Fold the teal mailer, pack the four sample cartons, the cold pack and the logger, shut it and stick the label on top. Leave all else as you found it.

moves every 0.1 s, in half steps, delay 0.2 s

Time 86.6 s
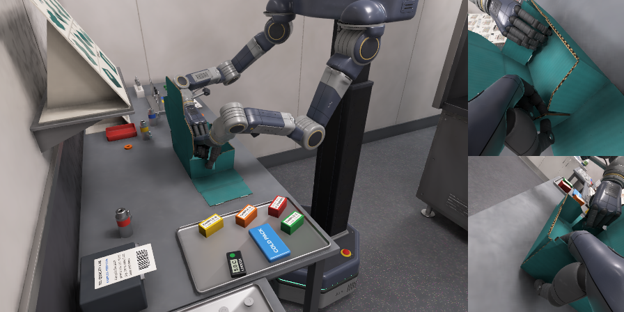C530 R464640522508599485549483415033t515531623i521580625m504577625r488576621l473585610e491599610 L472635466469594485544500410000t515464606i520450606m507454562r490457556l478458551e556616483

R504500496511500505500 Lt503482489i503514491
R504494497520500510500t502522492i500490499m500492499r501497499e475472496
R501494498516500508500t500508498i500497500m500497500r500499500
Rt500500499i500501500m500501500r500501500l500501500
Rt500499500i500503500m500502500r500503500
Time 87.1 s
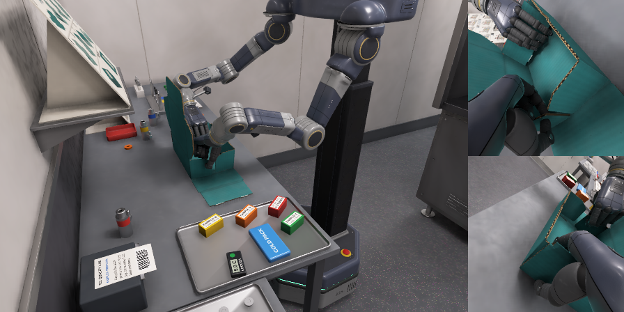C530 R465640521503600494550493413033t515530624i521580625m504577625r488575621l473585610e487595609 L472636466469594485544500410000t515464606i520450606m507454562r490457556l478458551e556616483

Rt500498500i500504500m500504500r500504500
Rt500496500i500504500m500505500r500505500l500503499
Rt500480500i500511500m500513500r500512500l500511496
Ri500512499m500514500l500510497
Rt500484500i500510499r500507500l500505498
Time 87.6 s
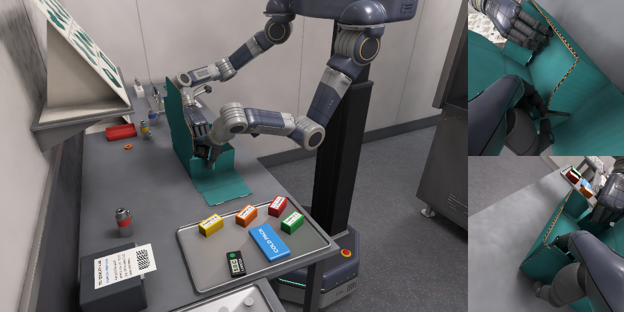C530 R465640522503600496549495413043t515526624i521586625m504583625r487581622l473588609e487595609 L472635466469594485544500410000t515464606i520450606m507454563r490457556l478458551e556616483

Rt500493500i500505499m500501500r500499500
R502498496502502501500t500496500i500503500m500496500r500499500l500498501
R498490481505510503500m500493500l499499500
R495482466513518506500t500495500i500501501m500499500r500504500l499502499
R489474463518516509500i500497501l499503499
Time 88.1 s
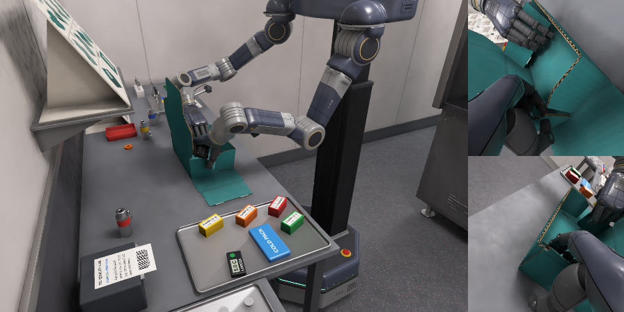C530 R464639521502600497548496412074t515507624i521600624m504591625r487588622l473592608e486594609 L472635466469594485544500410000t515464606i520450606m507454563r490457556l478458551e556616483

R485470468518508509500t500494500i500498500m500505500r500505500l500503499
R487470473511502505500t500495500i500497500r500504500l500502499
R488470479502500501500t500495500m500505500r500504500l500504498
R493474487487500496500t500496500r500504500
R497480492474500489500t500497500i500501500m501504500r500504500
